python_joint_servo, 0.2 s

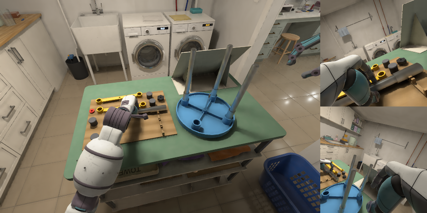R joints 68 75 -28 97 115 -61 -24, 698 -434 352, 11 38 -92, 75 57 33, 41, tips 21 27 153, 30 88 155, 6 89 154. L joints 29 12 -10 119 -6 -68 34, 713 189 38, 38 -10 -92, -90 -28 -34, 22, tips 21 -36 153, 30 -79 154, 6 -79 154. Torso joints 475. Base. Head 6 46. Camera 199 8 618, 69 7 -72, 10 -99 0
right.servo_j([1.180, 1.305, -0.482, 1.688, 2.007, -1.067, -0.419])
right.gripper.move(0.041)
right.move_thumb(0.021, 0.027, 0.153)
right.move_index(0.030, 0.088, 0.155)
right.move_middle(0.006, 0.089, 0.154)
left.servo_j([0.507, 0.201, -0.168, 2.081, -0.109, -1.183, 0.595])
left.gripper.move(0.022)
left.move_thumb(0.021, -0.036, 0.153)
left.move_index(0.030, -0.079, 0.154)
left.move_middle(0.006, -0.079, 0.154)
torso.move(0.475)
base.move(0.000, 0.000, 0.000)
head.move(0.101, 0.799)

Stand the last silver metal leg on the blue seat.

right.move_thumb(0.022, 0.027, 0.153)
right.move_index(0.030, 0.088, 0.154)
right.move_middle(0.006, 0.088, 0.154)
left.gripper.move(0.006)
left.move_thumb(0.021, -0.039, 0.153)
left.move_index(0.030, -0.076, 0.155)
left.move_middle(0.006, -0.077, 0.154)
